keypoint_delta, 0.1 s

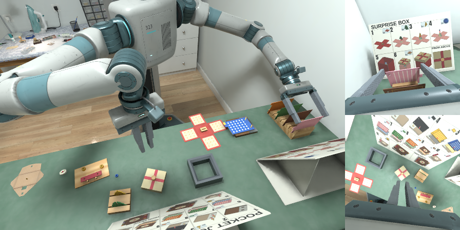R -101 447 307, -1 100 -2, -85 -2 -53, 18. L 580 581 523, 23 41 -89, -97 0 -25, 128. Base. Camera 707, -3 72 70, 100 4 0

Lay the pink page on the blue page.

R500500500 L501500500512500503487500497 B500500500
